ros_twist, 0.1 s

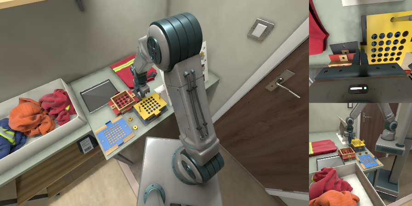R 440 281 84, 0 0 -100, -72 -69 0, 3. Base. Head 6 57. Camera -7 157 703, 54 5 -84, 10 -100 0

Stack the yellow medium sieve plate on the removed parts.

twist: {linear: {x: 0.001, y: -0.001, z: 0.063}, angular: {x: 0.00, y: 0.00, z: 0.00}}
gripper: {position: 0.000}
cmd_vel: {linear: {x: 0.000, y: 0.000}, angular: {z: 0.00}}
head: {pan: 0.00, tilt: 0.00}
